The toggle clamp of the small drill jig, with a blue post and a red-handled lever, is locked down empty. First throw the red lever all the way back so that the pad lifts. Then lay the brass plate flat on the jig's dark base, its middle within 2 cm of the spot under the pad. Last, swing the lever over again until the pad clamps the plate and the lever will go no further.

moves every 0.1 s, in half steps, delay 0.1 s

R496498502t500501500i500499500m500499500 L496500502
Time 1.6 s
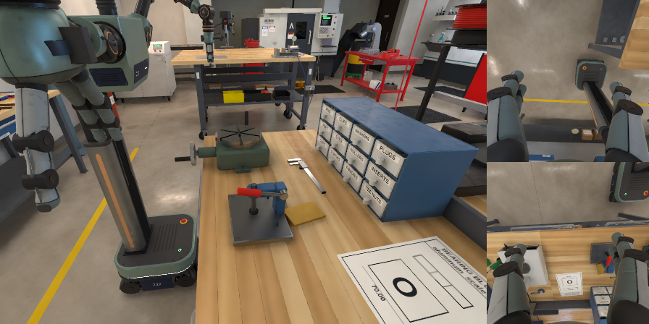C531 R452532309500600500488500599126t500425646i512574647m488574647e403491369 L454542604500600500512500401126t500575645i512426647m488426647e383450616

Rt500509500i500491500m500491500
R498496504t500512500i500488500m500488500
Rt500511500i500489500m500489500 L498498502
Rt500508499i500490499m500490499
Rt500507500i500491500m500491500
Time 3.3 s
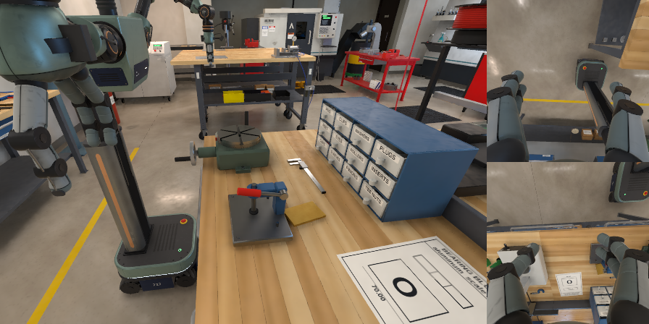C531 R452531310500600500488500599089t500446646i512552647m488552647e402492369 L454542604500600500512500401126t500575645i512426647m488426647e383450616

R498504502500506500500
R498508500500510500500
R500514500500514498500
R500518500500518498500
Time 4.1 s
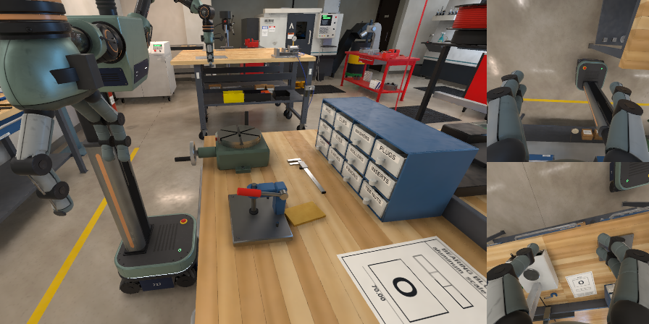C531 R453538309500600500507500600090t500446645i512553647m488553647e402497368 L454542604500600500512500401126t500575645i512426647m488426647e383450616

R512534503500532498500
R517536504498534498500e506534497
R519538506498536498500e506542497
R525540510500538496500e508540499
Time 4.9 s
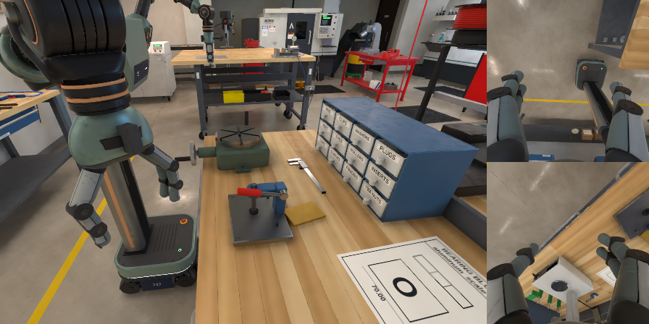C531 R464556311504600497559500581090t500446645i512553647m488553647e406512367 L454542604500600500512500401126t500575645i512426647m488426647e383450616

R553534525499546490500
R557528527499548490500
R557524529499548488500
R566520534499548486500
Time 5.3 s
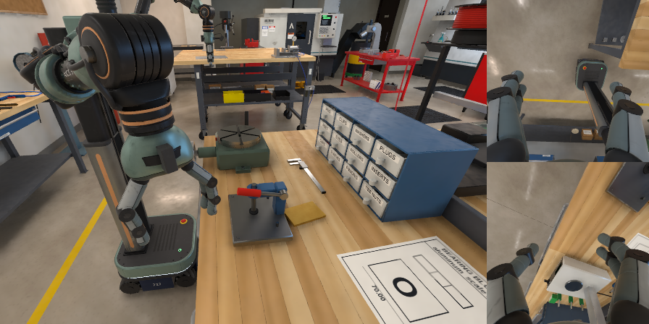C531 R476563315508599494583496556090t500446645i512553647m488553647e412521370 L454542604500600500512500401126t500575645i512426647m488426647e383450616

R568514536501550486500
R570508541502550484500
R573508543504550482500
R571506547506550481500
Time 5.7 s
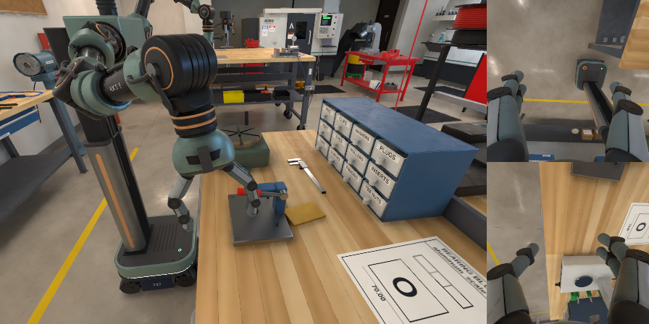C531 R491567322516598490597486522090t500446645i512553647m488553647e419528374 L454542604500600500512500401126t500575645i512426647m488426647e383450616

R571504551510550483500
R570502554514550483500
R568502558518550482500
R566500560519548484500
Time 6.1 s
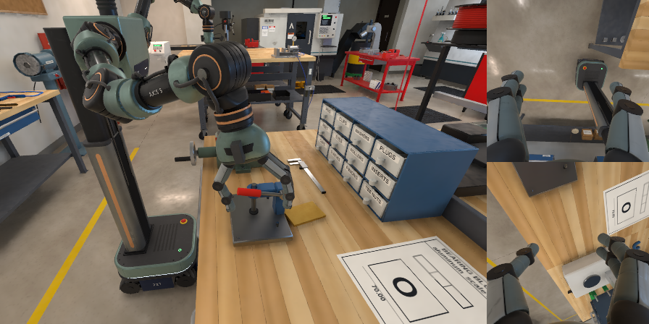C531 R508569333525596490595474483090t500446645i512553647m488553647e428533380 L454542605500600500512500401126t500575645i512426647m488426647e383450616

R564498562521546486500
R563494564521544488500
R561492566521544488500
R557488565521540490500
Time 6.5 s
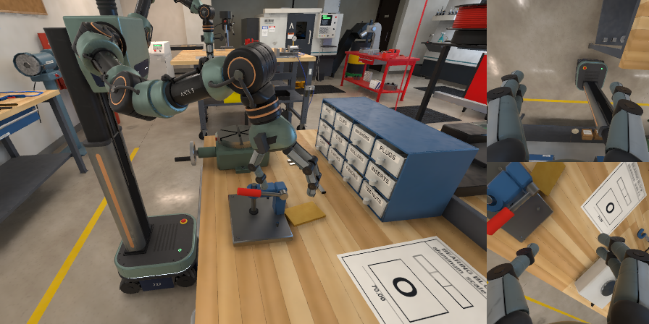C531 R523569346532595494579470447090t500446645i512553647m488553647e438534388 L454542605500600500512500401126t500575645i512426647m488426647e382450616

R555484565519538490500
R550482561519534492500
R546480560517532492500
R542478556515530492500
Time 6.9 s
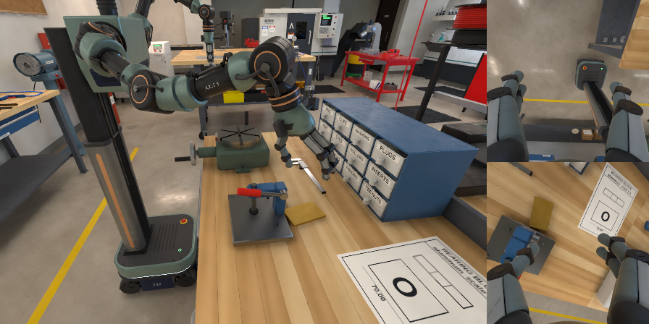C531 R536566360537593499558475422090t500446645i512553647m488553647e446534396 L454542605500600500512500401126t500575645i512426647m488426647e382450616

R537478555515528492500
R533478551516524494500
R531478547514522495500
R524478540512518495500
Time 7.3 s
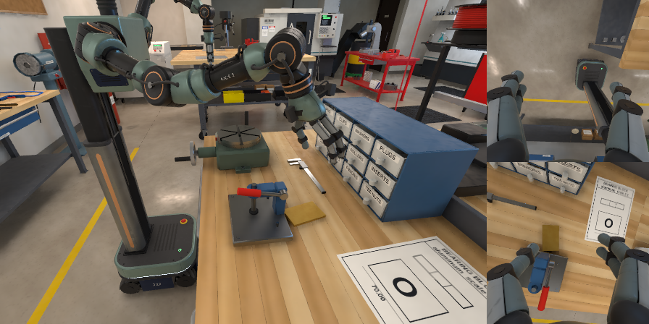C531 R546562372542591501539483410090t500446645i512553647m488553647e451532402 L454542605500600500512500401126t500575645i512426647m488426647e382450616

R519480534510516497500
R517482530508514497500
R512486525508510497500
R508488519506508497500
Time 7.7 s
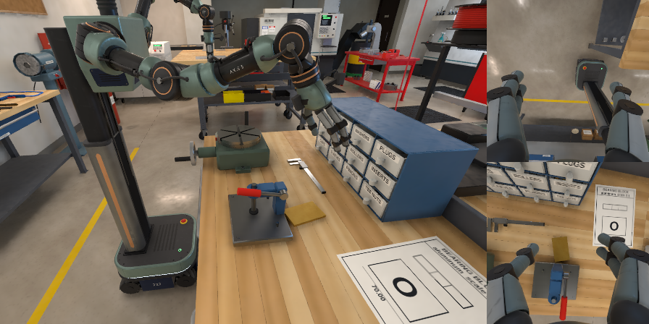C531 R551558380544590502527489404090t500446645i512553647m488553647e455530406 L454542605500600500512500401126t500575645i512426647m488426647e382450616

R503492514
R501494506502502500500
R498496502
hold
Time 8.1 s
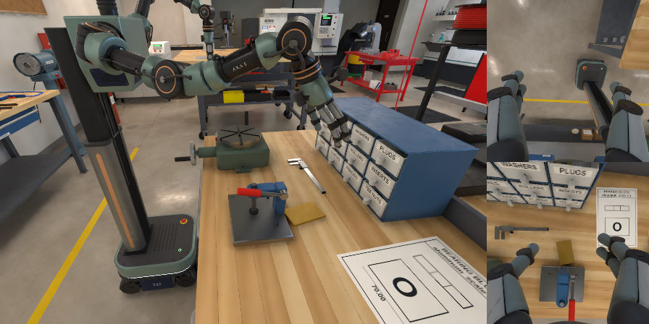C531 R553557383545589503523492403090t500446645i512553647m488553647e456529408 L454542605500600500512500401126t500575645i512426647m488426647e382450616

hold
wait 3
R496498498
hold
hold
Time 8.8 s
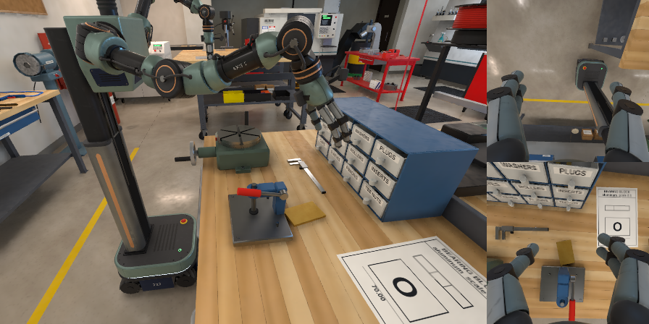C531 R553557382545589503523492403090t500446645i512553647m488553647e456529408 L454542605500600500512500401126t500575645i512426647m488426647e382450616

hold
R496500500 L496502500
R496510500e500510502 L496510500e504510500
R496526500e502526502 L496526500e504526498
R498540500e502538502 L498540500e506540497
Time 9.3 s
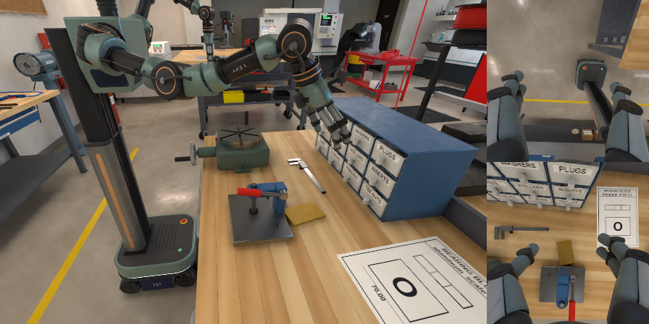C531 R553559382545589503523492403090t500446645i512553647m488553647e456530408 L454544605500600500512500401126t500575645i512426647m488426647e382451616

R498548500e500546502 L498550500e508546499
R498552502e500548502 L498554500e508548501
R496548500e500546502 L496548500e506544501
R496540500e502540502 L496540500e504540500
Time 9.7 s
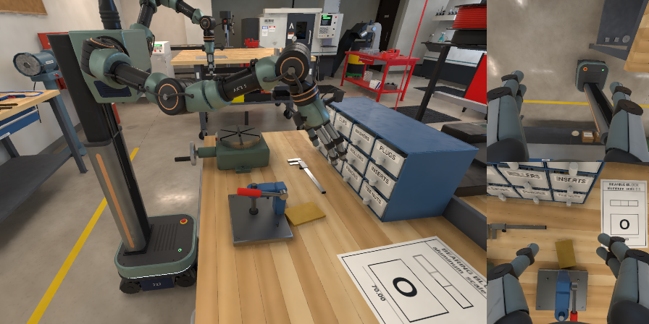C531 R553570382545589503523492403090t500446645i512553647m488553647e456540408 L454556605500600500512500401126t500575645i512426647m488426647e383461617

R496534500e502538502 L496536500e504538498
R496536500e502538504 L496538500e506538497
R496536500e502538504 L498538500e506538497
R498532502e504536504 L498534502e504538496
